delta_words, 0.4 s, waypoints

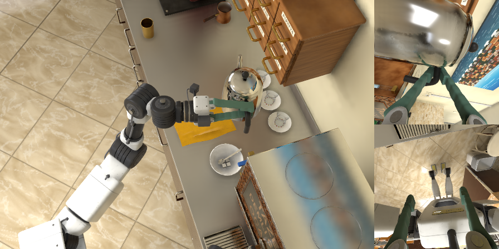R -19 1309 64, -35 93 -11, 31 1 -95, 124. L 179 1023 514, 100 0 3, -1 -100 8, 10. Camera 1591, 0 91 41, 100 0 0

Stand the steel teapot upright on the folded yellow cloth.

R left 1 up 1 near 1 L left 43 down 105 away 95 tipaway 2 ccw 12 close 10
